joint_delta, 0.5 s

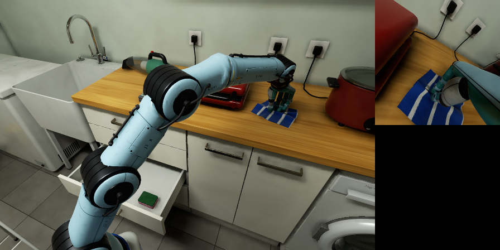R joints 77 33 6 63 14 43 -22, 488 -834 502, 0 0 -100, 47 -88 0, 0, tips 18 46 149, 25 60 149, 5 57 149, -15 58 145, -32 60 130. Camera -63 -197 1000, 73 -29 -62, -38 -92 -2

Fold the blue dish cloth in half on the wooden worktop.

R506450511542527467474500t502521493i499489496m500496498r500500500l500500500
